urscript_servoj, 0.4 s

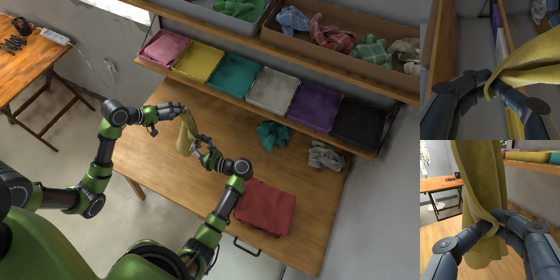R joints 2 12 89 81 -102 13, 599 -14 1057, 52 83 -18, 85 -52 8, 0, tips 0 -5 146, 12 9 147, -12 9 148. L joints -3 10 127 24 -96 -36, 606 58 1207, 70 -71 -8, 6 18 -98, 0, tips 0 7 146, 12 -6 147, -12 -5 148. Torso joints 687. Base. Camera 123 -305 2017, 45 22 -86, 46 -89 1
servoj([0.0336, 0.2167, 1.5589, 1.4155, -1.7886, 0.2189]) # right
rq_move(255) # right
set_thumb([0.000, -0.005, 0.146]) # right
set_index([0.012, 0.009, 0.147]) # right
set_middle([-0.012, 0.009, 0.148]) # right
servoj([-0.0452, 0.1820, 2.2240, 0.4170, -1.6832, -0.6276]) # left
rq_move(255) # left
set_thumb([0.000, 0.007, 0.146]) # left
set_index([0.012, -0.006, 0.147]) # left
set_middle([-0.012, -0.005, 0.148]) # left
set_torso([0.687])
set_base([0.000, 0.000, 0.0000])

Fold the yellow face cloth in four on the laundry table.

rq_move(170) # right
set_thumb([0.000, -0.032, 0.145]) # right
set_index([0.012, 0.030, 0.146]) # right
set_middle([-0.012, 0.030, 0.146]) # right
set_thumb([0.000, -0.010, 0.137]) # left
set_index([0.012, 0.007, 0.141]) # left
set_middle([-0.012, 0.011, 0.140]) # left
set_base([0.000, 0.000, -0.0001])
